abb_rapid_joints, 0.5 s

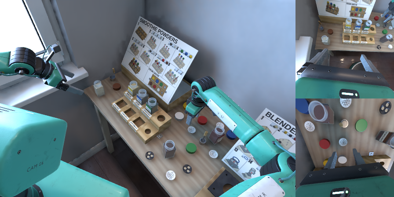R joints 80 44 -84 94 -97 90 -18, 627 -243 902, 0 0 -100, -93 38 0, 53. L joints 132 76 -123 135 -93 53 -155, 490 261 1067, 50 -37 -79, -60 -80 0, 110. Torso joints 607. Base. Camera 64 -219 1624, 62 22 -75, 36 -93 2
T_ROB_R: MoveAbsJ [79.8,43.7,-83.5,93.6,-97.3,89.9,-18.2], vmax, fine, tool0;
T_ROB_R: g_MoveTo 53.2;
T_ROB_L: MoveAbsJ [131.9,76.0,-123.0,135.2,-92.9,53.3,-155.2], vmax, fine, tool0;
T_ROB_L: g_MoveTo 110.0;
Set_torso [606.6];
Set_base [0.0,0.0,0.0];

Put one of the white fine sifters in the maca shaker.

T_ROB_R: MoveAbsJ [76.3,44.5,-84.4,92.4,-99.9,86.3,-13.4], vmax, fine, tool0;
